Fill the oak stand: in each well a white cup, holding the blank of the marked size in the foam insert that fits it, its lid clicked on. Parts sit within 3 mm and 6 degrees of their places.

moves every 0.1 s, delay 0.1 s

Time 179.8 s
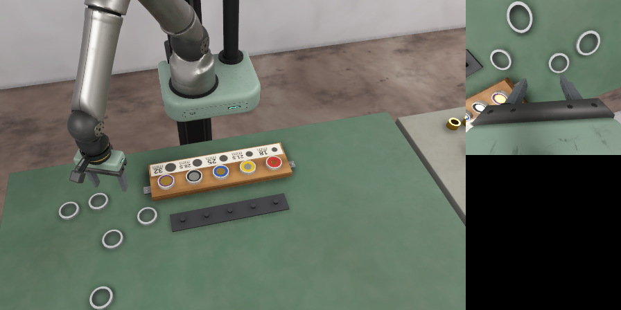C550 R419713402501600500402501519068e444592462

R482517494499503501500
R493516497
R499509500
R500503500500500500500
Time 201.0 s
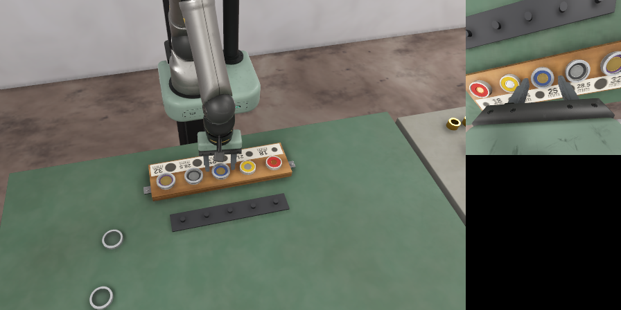C550 R492715421499600500400499490060e474584470

R465492473500502500500
R461496471500502500500
R459499470500502500500
R459500470500503500500e480509483
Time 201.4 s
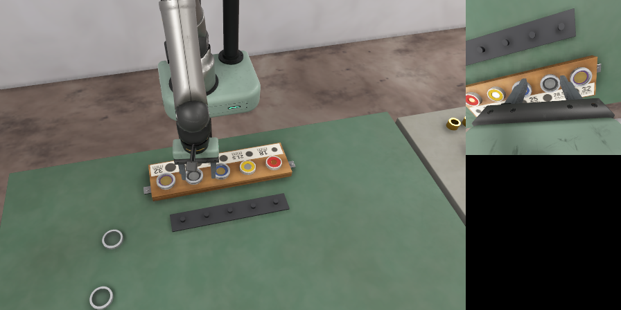C550 R476712409500600501400500494068e469585468

R459500469500503500500
R459500469500502500500
R460500470499502501500
R459500470499503501500
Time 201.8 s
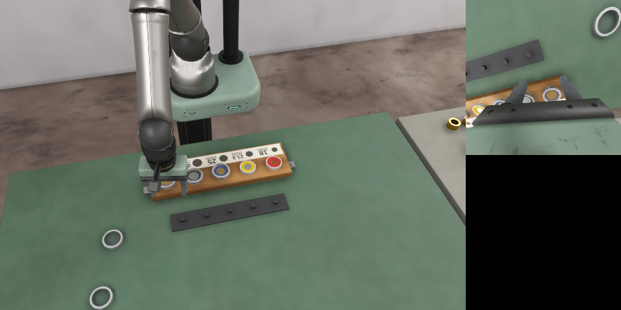C550 R458712395500600501400500497068e460589460

R459500470500503500500
R459501470500503500500
R460502470
R461505471499502500500
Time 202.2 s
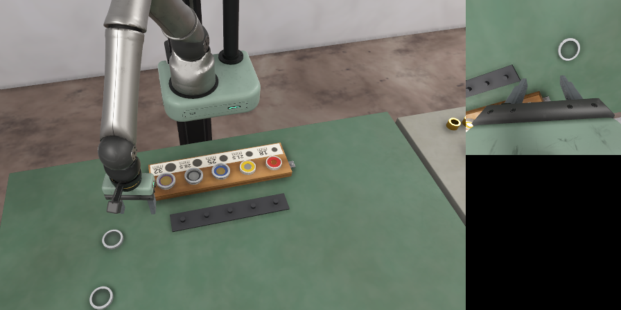C550 R440712382500600501400500502068e452596452

R466510474499503500500
R473515480
R484517488
R493516495
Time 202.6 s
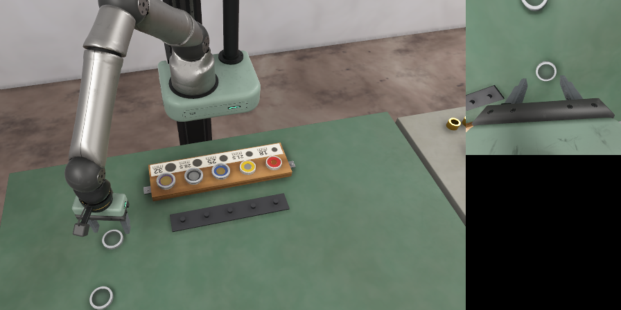C550 R426717372500600500400500504068e444605444

R498510499
hold
hold
hold
hold
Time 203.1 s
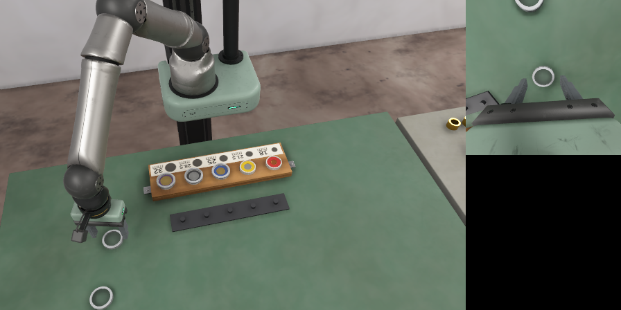C550 R425721371500600500400500504068e443608441

R501508500
R501515501500501500496
R500515501
R500510500
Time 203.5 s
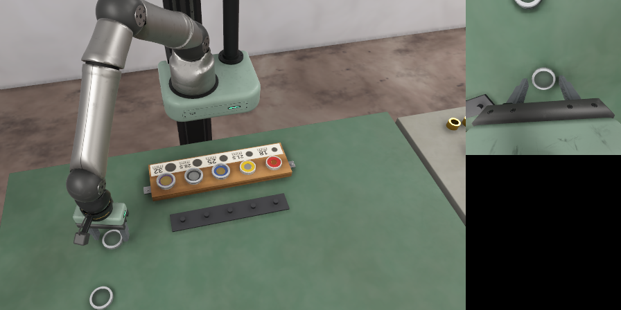C550 R425725371500600500400500505064e443609440

R500506500
hold
hold
R500499500500499500460
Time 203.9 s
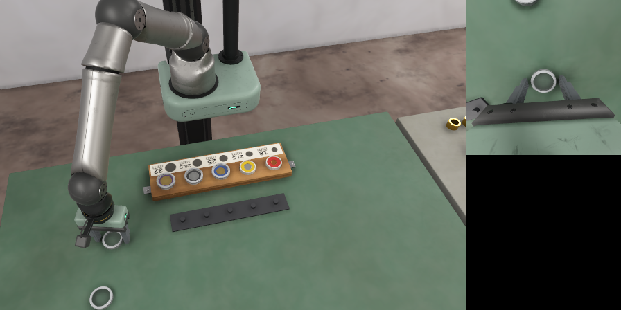C550 R425727371500600500400500505064e443611439

R500500500500499500460
R500500500500500500460
R500500500500500500490
R500498500500500500490
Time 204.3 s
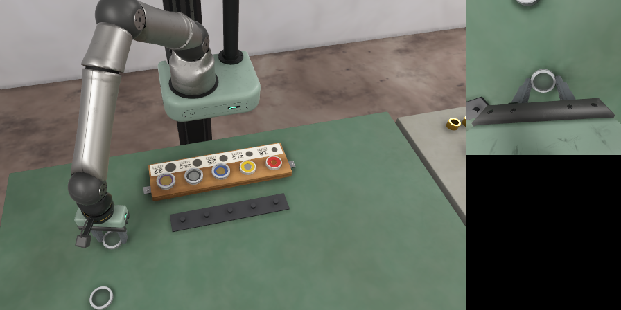C550 R425727371500600500400500504050e442611439

R500490500500500500490
R501480500
R506472504501499500500
R514468508503497500500
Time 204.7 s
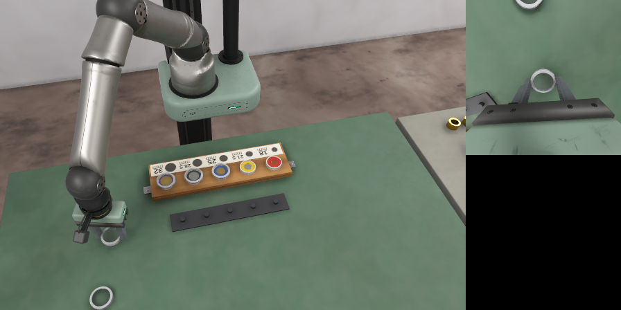C550 R426721372500600500400500504050e443608441

R526472515503496501500
R536481522504496501500
R541490526504495500500
R543496526504495500500
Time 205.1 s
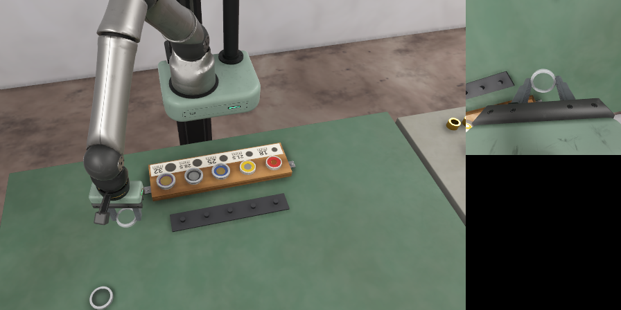C550 R439710379499600505400499498050e450600448

R543499527504495500500
R544500527504495500500
R544500527504495500500
R544500526504495501500e514492510
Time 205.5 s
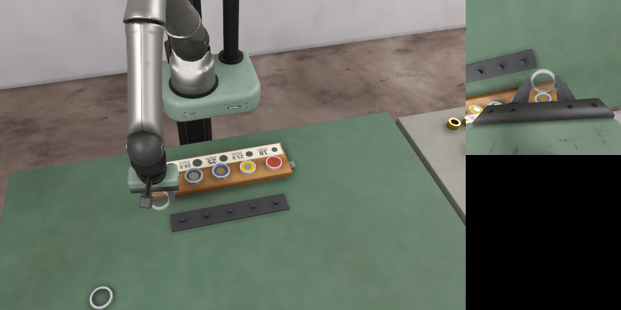C550 R458710391498599510401499490050e459593454

R543500526504496501500e514493509
R543500527504496500500
R544500527504495500500
R543500526504495500500
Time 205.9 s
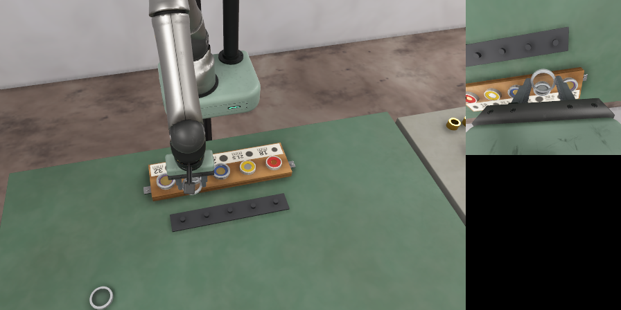C550 R478710403496599515401498483050e466590458

R543500526504495500500
R543500527504495500500
R543501527504495500500
R543502526504496500500
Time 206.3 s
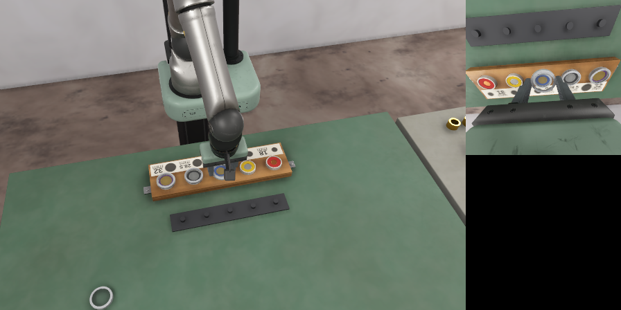C550 R497710415494598521403499475050e473588461

R538505523503496500500
R531508519503496500500
R518512511
R507514504
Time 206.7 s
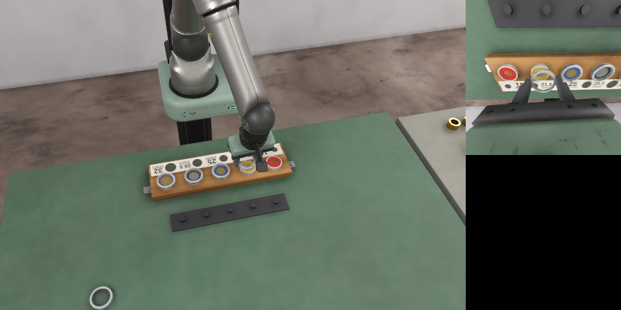C550 R512713424492597525405500469050e480589460

R501510501
hold
hold
hold
R500504500
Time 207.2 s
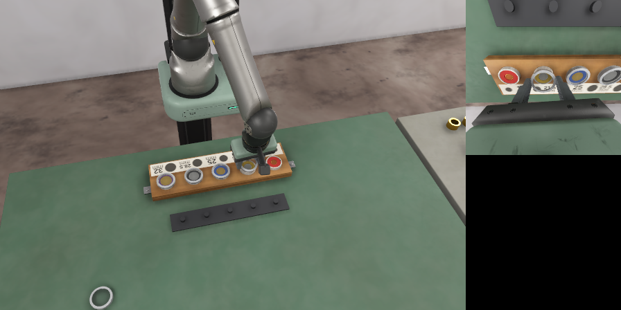C550 R513716425492597525405500470050e482591458

R500508500
R499506502
R498502504498500500500
R499502503492500498500
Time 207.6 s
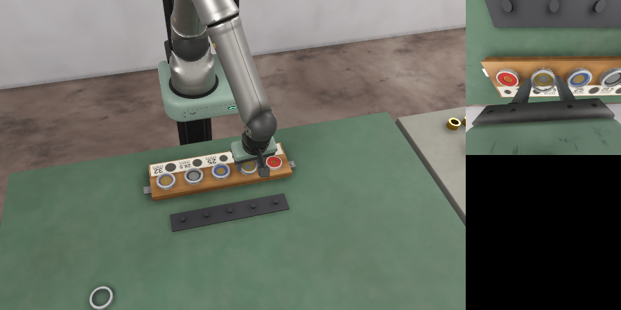C550 R513718425492597525405500470050e482592457

R499503502487500496500
R499504502485500495500
R500504502486500495500
R500505501492500497500
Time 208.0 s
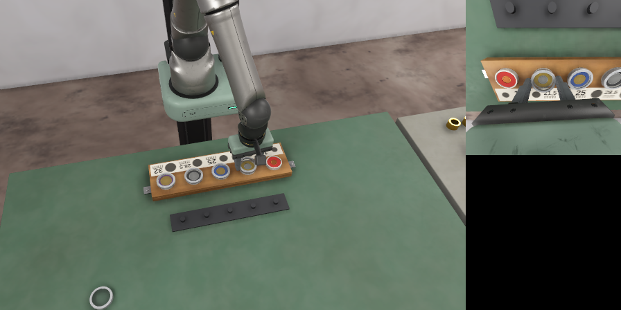C550 R512719426497600507405500470050e482587464

R500506500
R500508499
R500511499
R500511500
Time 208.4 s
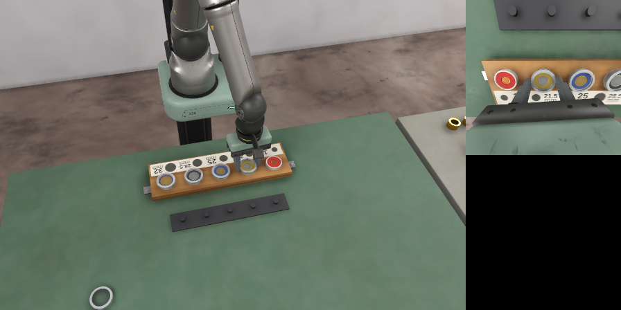C550 R512721426500600500405500470050e482586466

hold
R500511500
hold
R500510500
R500505500
R500501500
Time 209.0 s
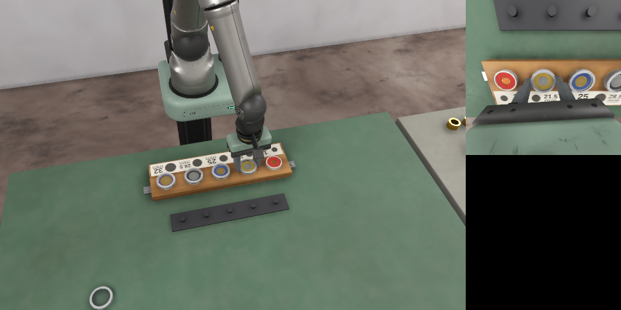C550 R512721426500600499405500470050e482587466

R500500500
R500500500500500500510
hold
hold
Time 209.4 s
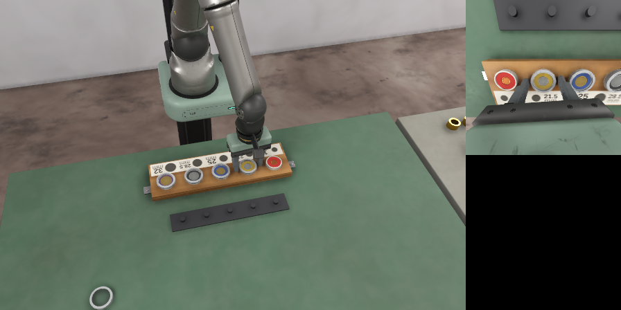C550 R512721426500600500405500470060e482587466

hold
R500498500
R500490499
R497482497
R486482487500501500500
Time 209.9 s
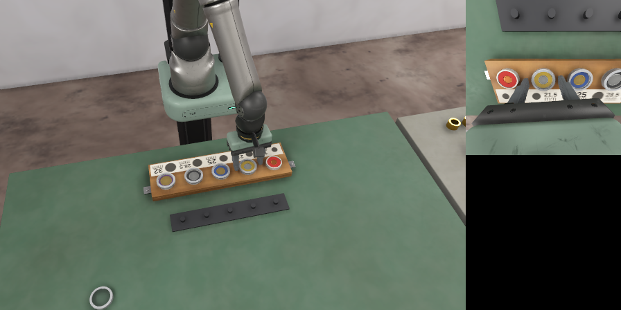C550 R512717425500600500405500470060e482586468

R476486474500502500508
R469492466501503500500
R465496463500504500500
R463499461500504500500
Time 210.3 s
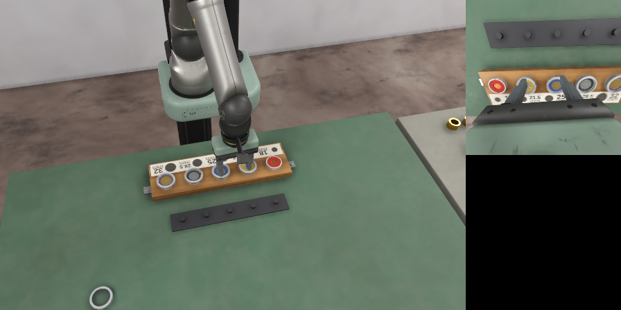C550 R501712414500600500404500473068e476585468

R463500460500503500500
R463501460500503501500
R463500461500504501500e482512479
R463500461499504500500
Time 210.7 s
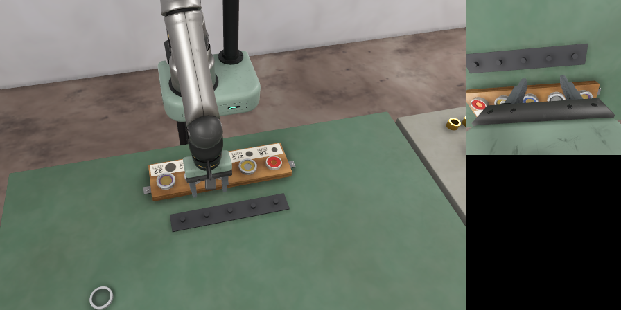C550 R485712396500600501402500478068e470589460

R462501461499504500500
R463501461500504500500
R464500461500503500500
R463500461499503500500
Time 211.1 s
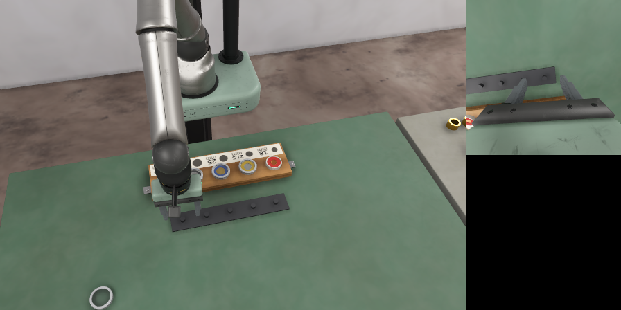C550 R468712378500600501401500484068e462596450

R463500461499504501500
R463500461500504501500
R464500461500504500500
R463500461499504500500
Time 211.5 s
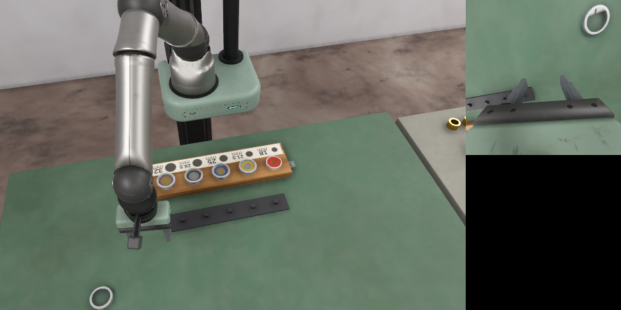C550 R452712361500600501401500490068e455606440

R463501461499503500500
R464502461500503500500
R464505462500504500500
R469510466499504500500
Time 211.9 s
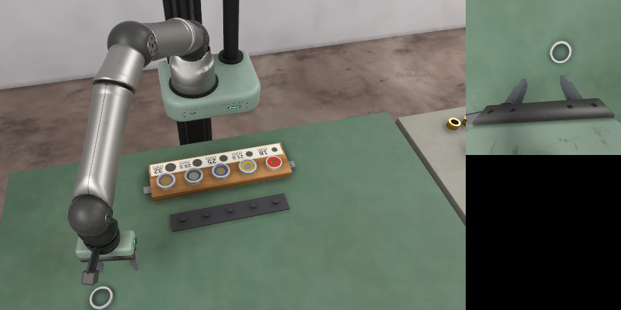C550 R435712344500600501400500495068e448621429

R475514473
R485517484499501501500
R493517493
R498510497
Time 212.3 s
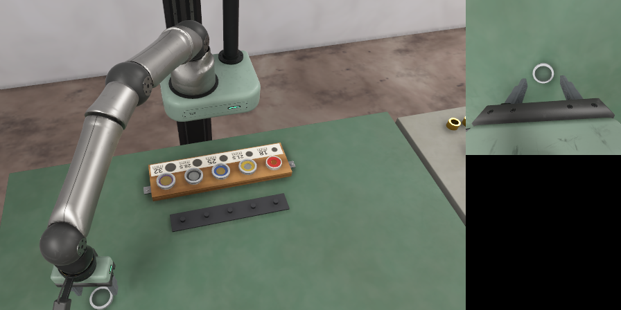C550 R426719334500600500400500498068e444641421

hold
hold
hold
R502508500
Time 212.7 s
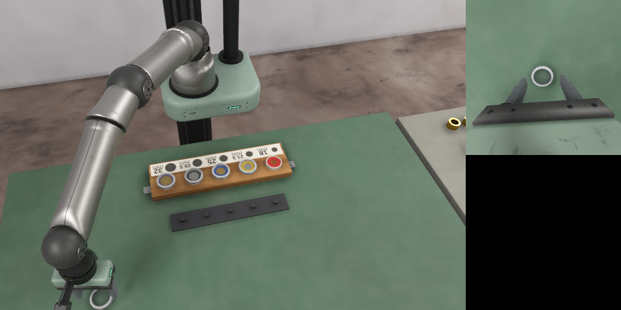C550 R426721334500600500400500498068e444643420

R503516501500500500496
R502516501
R500511500
hold
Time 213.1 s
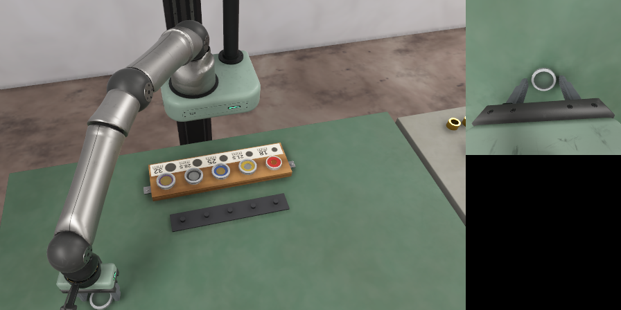C550 R426726334500600500400500498064e444644420

hold
R500499500500500500460
R500500500500500500460
R500501500500500500490
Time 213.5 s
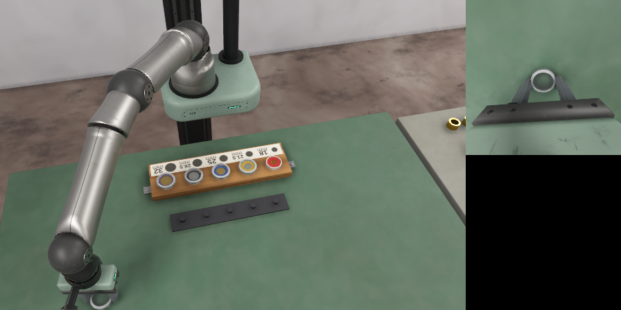C550 R426727334500600500400500498051e444645420

R500500500500500500490
R500498500500500500490
R500490500
R501480501
R506471505501499500500
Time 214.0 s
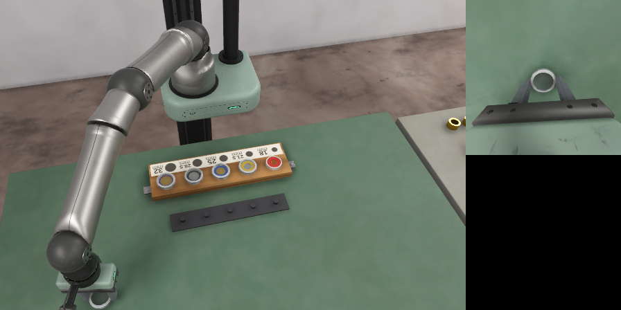C550 R426724334500600500400500498051e444644420

R514467512502497500500
R525472522503496501500
R533481530503495501500
R537490534503495500500
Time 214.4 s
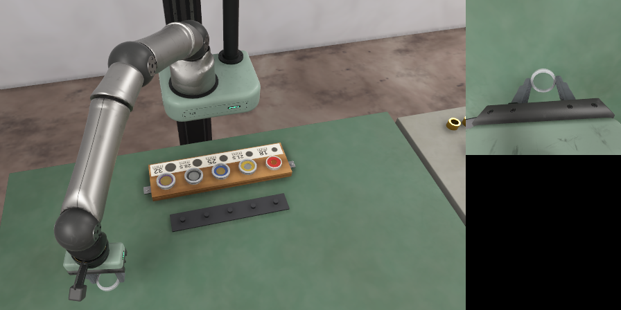C550 R434711341499600502400499493051e448630424

R539496535503495500500
R539499535503495501500
R539500536503495501500e514474518
R539500536504495500500
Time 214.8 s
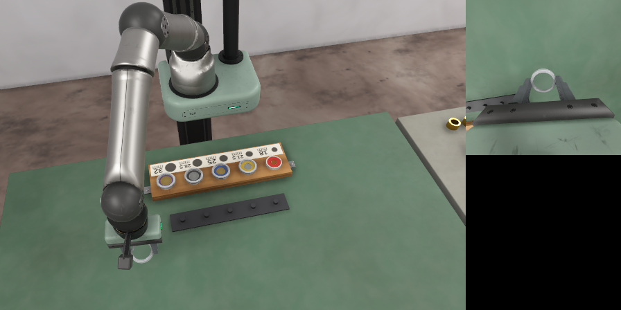C550 R452710357497600506401498486051e455613433

R539500535504495500500
R540500535503495500500
R540499536503495501500
R539499535503495501500
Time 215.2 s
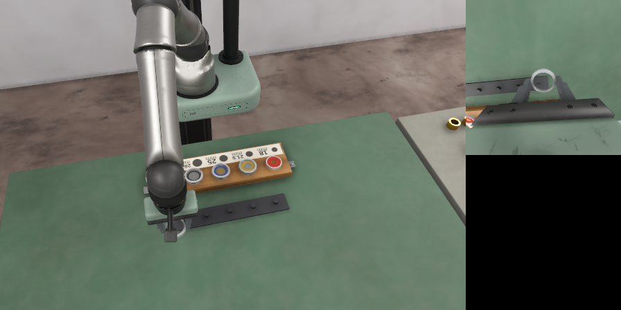C550 R469710373496599510403498478051e462604441

R539500535503495500500
R539500535503495500500
R539500535503495501500
R540500535503495501500
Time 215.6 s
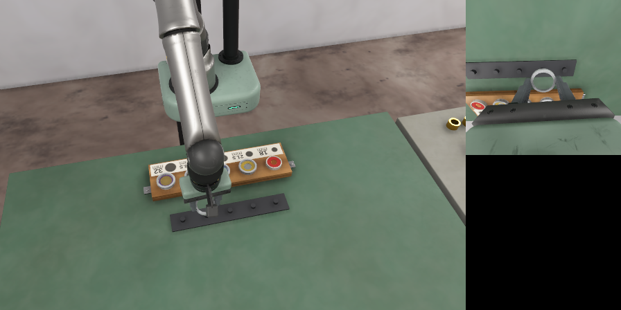C550 R487710388494599514405498470051e470597448

R539500536503495500500
R539500536503495500500
R539500535503495501500
R539500535503496501500
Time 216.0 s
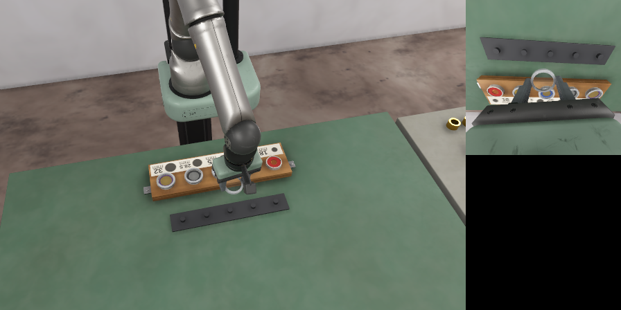C550 R504710404492598517407499463051e477593454

R539500535503496500500
R540500536503495500500
R538502535503495501500
R534504531503495501500
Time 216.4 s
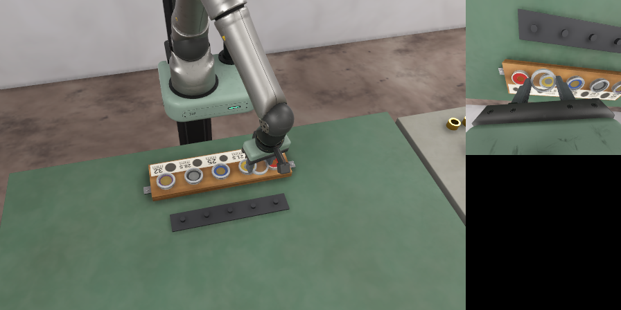C550 R522710420489597520410499456051e484591458

R528507525503496500500
R517512515
R507515506e504507490
R501510501
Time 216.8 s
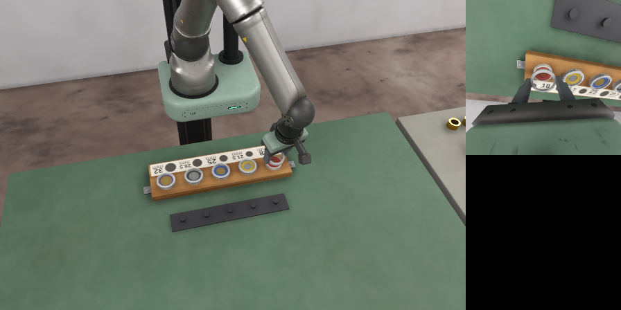C550 R532714429487597523412500452051e491593458

hold
hold
R500504500
R500508500499500500500
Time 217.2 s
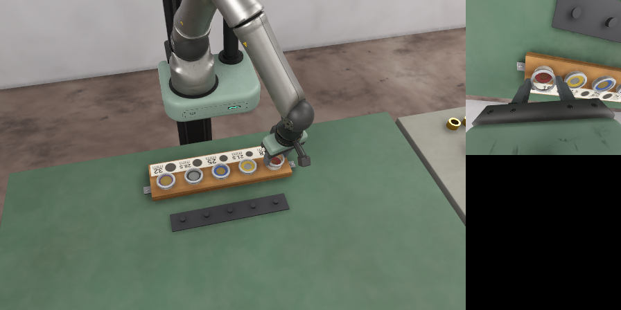C550 R532716429488597523412500452051e491594456

R499506502
R498503503499500500500
R498502503494500497500
R499503502488500493500
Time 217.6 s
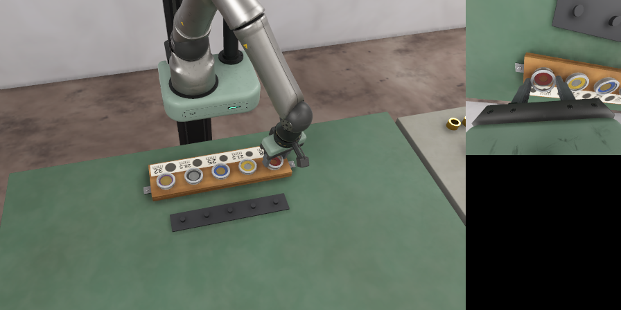C550 R532719430488597520412499452051e492594456

R499503502485500492500
R499504501487500493500
R500505500493500495500
R501506499
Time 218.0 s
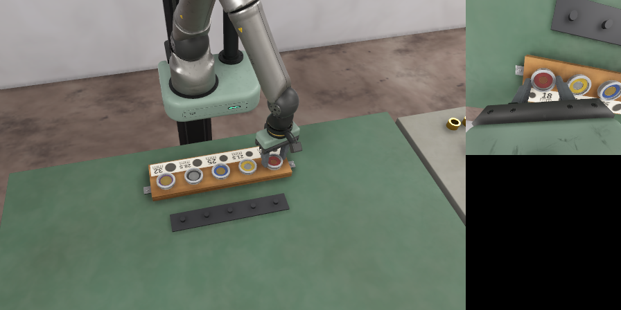C550 R531720430499600500412499452051e490589465

R501509499500500500500
R501511499
R500511500
hold
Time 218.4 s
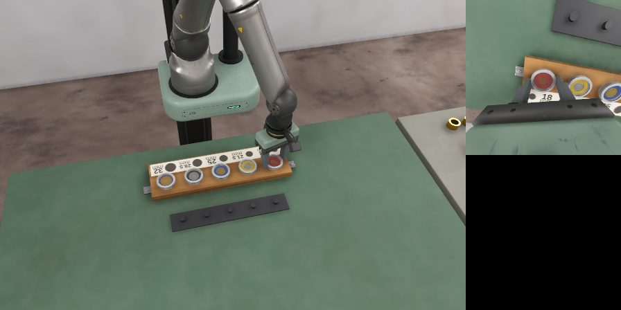C550 R531721430500600499412500452051e491589465

R500511500
hold
R500510500
R500505500
R500501500
R500500500
R500500500500500500510
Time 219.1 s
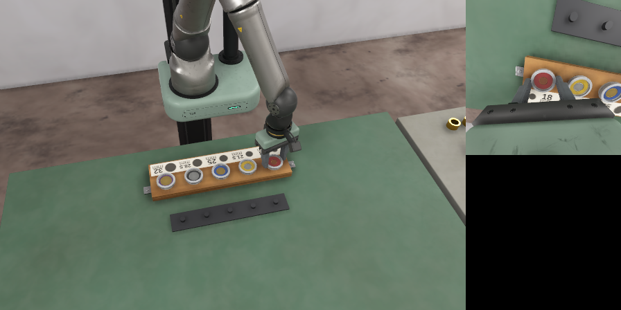C550 R531720430500600499412500452051e490589465

hold
R500498500
R500489500
R500478500
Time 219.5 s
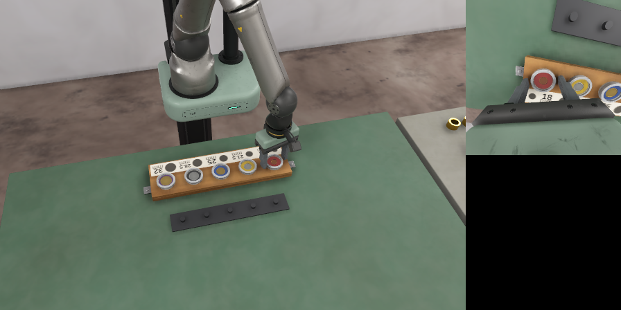C550 R531720430500600499412500452061e490589465

R498467502
R495459506501500500529
R491456511
R489457515500500500540
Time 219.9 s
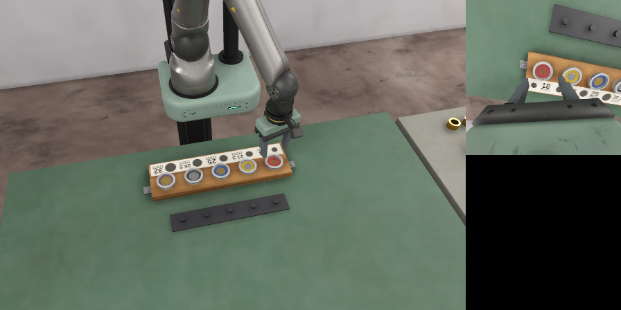C550 R530706431500600499412500452063e484583475

R489464515500500500520
R490474512
R494487506
R498496502
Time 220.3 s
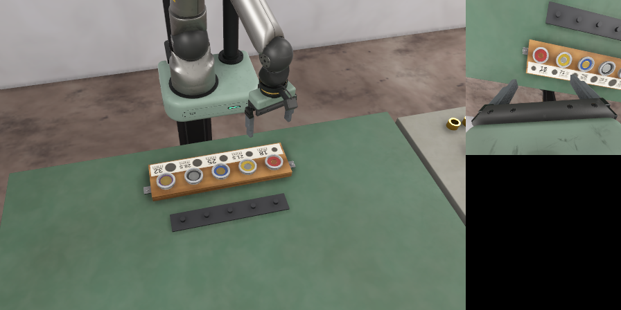C550 R526690437501600499412500452110e478578493

hold
hold
hold
hold
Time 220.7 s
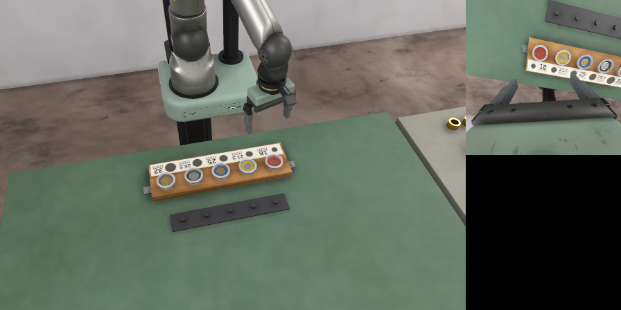C550 R525689438500600500412500452110e477577494

hold
hold
hold
hold
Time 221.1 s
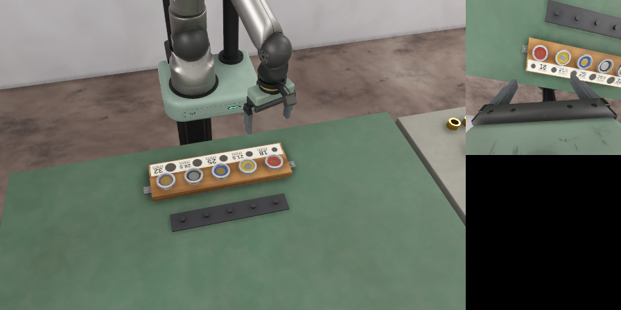C550 R525689438500600500412500452110e477577494

hold
hold
hold
hold
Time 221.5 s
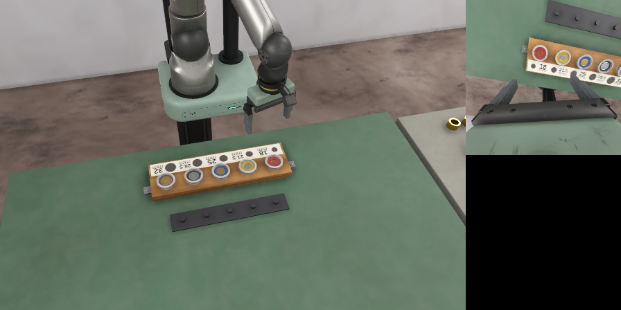C550 R525689438500600500412500452110e477577494

done
